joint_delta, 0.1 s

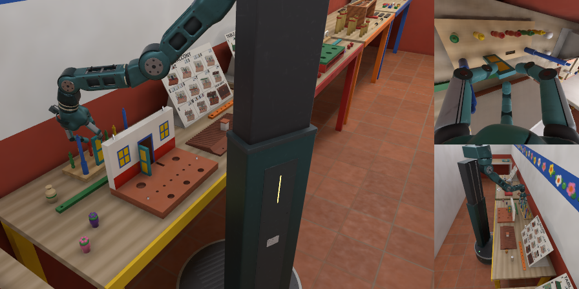R joints -63 38 47 -5 -66 146, 370 405 143, 27 -43 -86, -2 -90 44, 38, tips 0 -28 153, 24 14 153, -24 14 153. Torso joints 804. Base. Camera -789 553 774, 74 -42 -53, -49 -87 0

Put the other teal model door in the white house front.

R502504481505516499501t500500500i500500500m500500500 B500500500
